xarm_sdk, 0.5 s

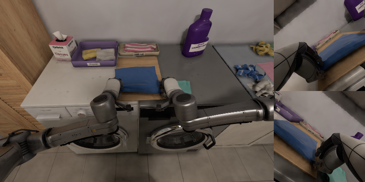R 587 -135 35, 46 5 -89, 88 9 46, 16, tips 16 35 134, 25 66 135, 7 67 135, -11 67 132. L 583 91 35, 46 -2 -89, -89 4 -46, 16, tips 16 -35 134, 25 -67 136, 6 -67 135, -11 -67 131. Base. Head 0 49. Camera 133 0 553, 66 0 -75, 0 -100 0
right.set_servo_cartesian([587.0, -134.7, 35.3, 152.3, -0.2, 95.7])
right.set_gripper_position(129)
right.move_thumb(15.9, 34.7, 134.3)
right.move_index(24.9, 66.4, 135.1)
right.move_middle(6.5, 67.0, 135.1)
right.move_ring(-11.1, 67.2, 131.5)
left.set_servo_cartesian([583.2, 91.0, 35.2, -152.5, 0.1, -92.7])
left.set_gripper_position(130)
left.move_thumb(15.9, -34.7, 134.4)
left.move_index(24.9, -66.7, 135.5)
left.move_middle(6.4, -66.8, 135.3)
left.move_ring(-11.4, -67.1, 131.4)
base.move(0.0, 0.0, 0.0)
head.move(0.0, 48.8)

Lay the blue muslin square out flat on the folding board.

right.set_servo_cartesian([583.4, -133.0, 36.4, 156.2, 0.2, 95.7])
right.set_gripper_position(145)
right.move_thumb(15.9, 33.2, 134.3)
right.move_index(24.9, 67.9, 135.1)
right.move_middle(6.5, 68.0, 135.1)
right.move_ring(-11.1, 68.7, 131.5)
left.set_servo_cartesian([583.6, 91.8, 43.3, -156.3, 0.2, -92.7])
left.set_gripper_position(135)
left.move_thumb(16.0, -34.5, 134.4)
left.move_index(24.9, -66.8, 135.5)
left.move_ring(-11.4, -67.0, 131.4)
base.move(0.0, 0.1, 0.0)
